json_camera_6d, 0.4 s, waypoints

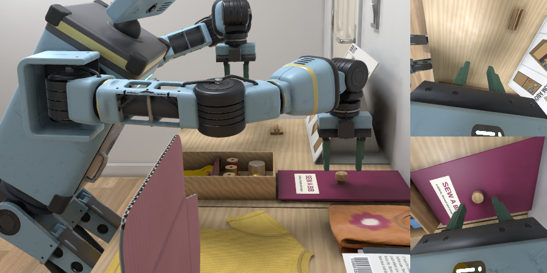R 313 65 1120, 5 95 30, 99 -1 -14, 60. L 93 -149 1435, 5 95 29, 99 0 -16, 40. Base. Camera 467, -5 -95 -29
{"right": {"position": [0.313, 0.065, 1.120], "rotation": [0.129, -0.300, 0.945, 0.990, -0.008, -0.138], "gripper": 0.060}, "left": {"position": [0.093, -0.149, 1.435], "rotation": [0.156, -0.299, 0.941, 0.986, -0.003, -0.164], "gripper": 0.040}, "base": [0.000, 0.000, 0.000]}

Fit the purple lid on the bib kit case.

{"right": {"position": [0.313, 0.096, 1.130], "rotation": [0.129, -0.301, 0.945, 0.990, -0.011, -0.138], "gripper": 0.060}, "left": {"position": [0.093, -0.149, 1.435], "rotation": [0.156, -0.299, 0.941, 0.986, -0.003, -0.165], "gripper": 0.040}, "base": [0.000, 0.000, 0.000]}
